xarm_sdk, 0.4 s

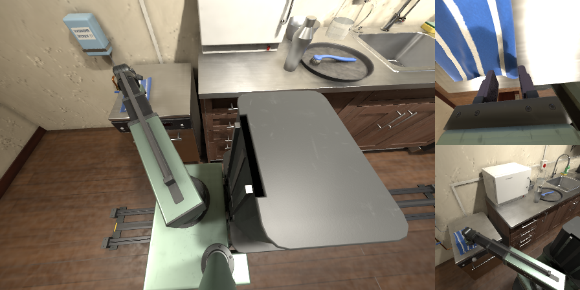R 342 -555 759, 1 0 -100, -100 -4 -1, 40. Base. Camera -49 102 1337, -3 -52 -85, -100 7 0
arm.set_servo_cartesian([342.1, -555.2, 758.6, -179.5, -0.1, -87.7])
arm.set_gripper_position(361)
base.move(0.0, 0.0, 0.0)

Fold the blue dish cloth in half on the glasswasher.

arm.set_servo_cartesian([357.8, -556.1, 758.5, -180.2, 0.0, -87.7])
arm.set_gripper_position(234)
base.move(-0.2, 0.0, 0.0)
